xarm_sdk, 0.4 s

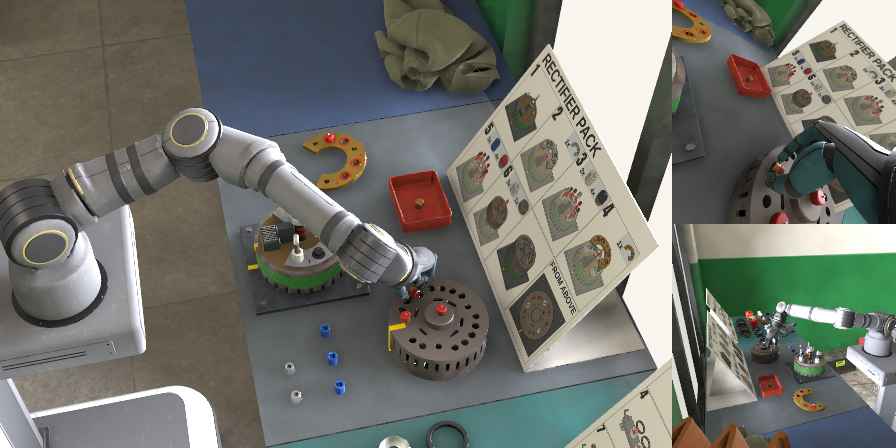R 593 -146 69, 0 0 -100, 88 47 0, 10, tips 13 24 104, 13 56 105, 5 37 54. Base. Camera 315 -1001 1279, 12 64 -76, 98 -21 -2
arm.set_servo_cartesian([592.6, -145.8, 68.6, -179.9, -0.2, 118.1])
arm.set_gripper_position(111)
arm.move_thumb(12.8, 23.5, 104.0)
arm.move_index(12.7, 55.7, 104.9)
arm.move_middle(5.4, 37.5, 54.4)
base.move(0.0, 0.0, 0.0)

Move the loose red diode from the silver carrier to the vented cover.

arm.set_servo_cartesian([593.3, -144.0, 67.3, -179.9, -0.3, 119.7])
arm.set_gripper_position(129)
arm.move_thumb(12.8, 22.6, 104.0)
arm.move_index(12.9, 56.3, 104.9)
arm.move_middle(5.5, 37.3, 61.1)
